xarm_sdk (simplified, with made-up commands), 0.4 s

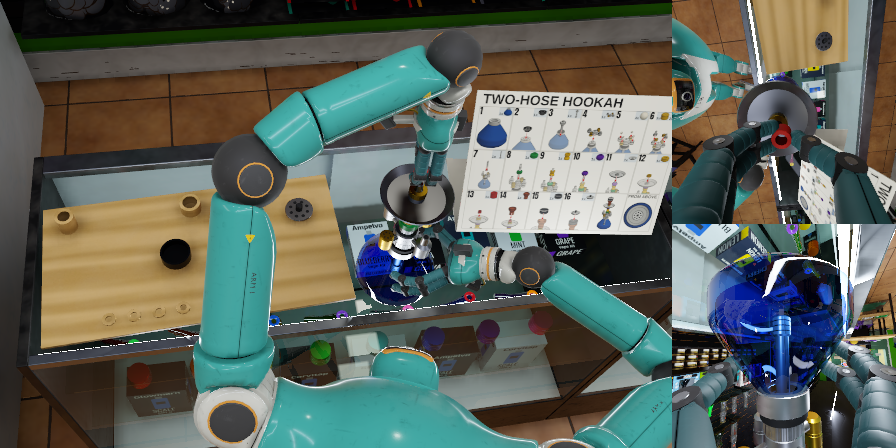R 409 30 84, 9 90 -42, -100 9 -2, 93, tips 0 -56 145, 12 61 147, -12 48 146. L 420 50 341, 1 1 -100, 97 22 1, 11, tips 0 14 145, 12 -13 146, -12 -14 146. Base. Camera -257 95 1190, 54 6 -84, 22 -97 7
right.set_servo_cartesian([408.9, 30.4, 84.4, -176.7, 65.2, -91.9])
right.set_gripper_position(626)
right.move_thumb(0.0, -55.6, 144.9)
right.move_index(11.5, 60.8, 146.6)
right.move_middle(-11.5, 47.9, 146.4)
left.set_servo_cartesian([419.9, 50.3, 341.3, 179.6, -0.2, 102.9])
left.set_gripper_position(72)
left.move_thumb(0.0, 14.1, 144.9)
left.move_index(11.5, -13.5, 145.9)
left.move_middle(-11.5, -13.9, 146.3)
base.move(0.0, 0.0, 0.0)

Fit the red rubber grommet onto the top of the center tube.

right.set_servo_cartesian([407.4, 32.5, 78.1, -178.2, 64.7, -92.9])
right.set_gripper_position(524)
right.move_thumb(0.0, -48.9, 145.6)
right.move_index(11.5, 57.5, 147.3)
right.move_middle(-11.5, 43.7, 146.7)
left.set_servo_cartesian([421.3, 43.3, 339.6, 180.0, 0.0, 103.2])
left.set_gripper_position(2)
left.move_thumb(0.0, 4.7, 141.5)
left.move_index(11.5, -5.8, 143.0)
left.move_middle(-11.5, -4.2, 142.4)
base.move(-0.2, 0.0, 0.0)
